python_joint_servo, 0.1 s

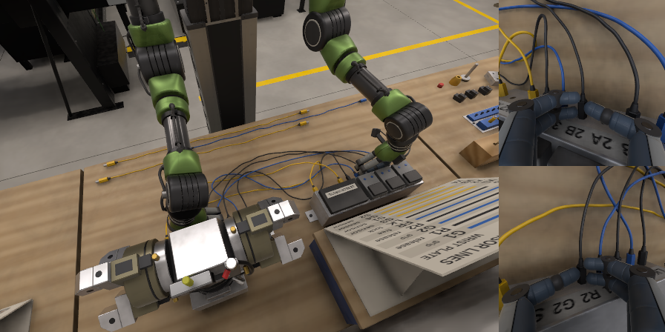R joints 4 8 76 -20 -83 -95, 503 -241 36, -4 35 -94, -3 94 35, 6, tips 0 -11 127, 12 11 131, -12 12 132. L joints 9 10 74 -19 -80 -101, 507 276 37, -4 -35 -94, 8 93 -35, 6, tips 0 12 128, 12 -11 131, -12 -12 132. Torso joints 818. Base. Camera 756 -206 691, -52 18 -84, 35 94 -1
right.servo_j([0.076, 0.147, 1.318, -0.341, -1.453, -1.653])
right.gripper.move(0.006)
right.move_thumb(0.000, -0.011, 0.127)
right.move_index(0.012, 0.011, 0.131)
right.move_middle(-0.012, 0.012, 0.132)
left.servo_j([0.155, 0.167, 1.294, -0.337, -1.399, -1.768])
left.gripper.move(0.006)
left.move_thumb(0.000, 0.012, 0.128)
left.move_index(0.012, -0.011, 0.131)
left.move_middle(-0.012, -0.012, 0.132)
torso.move(0.818)
base.move(0.000, 0.000, 0.000)

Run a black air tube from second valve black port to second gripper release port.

right.servo_j([0.078, 0.130, 1.371, -0.340, -1.490, -1.660])
right.gripper.move(0.015)
right.move_thumb(0.000, -0.015, 0.127)
right.move_index(0.012, 0.017, 0.131)
right.move_middle(-0.012, 0.016, 0.132)
left.servo_j([0.155, 0.149, 1.348, -0.335, -1.436, -1.772])
left.gripper.move(0.014)
left.move_thumb(0.000, 0.017, 0.129)
left.move_index(0.012, -0.016, 0.131)
left.move_middle(-0.012, -0.016, 0.132)
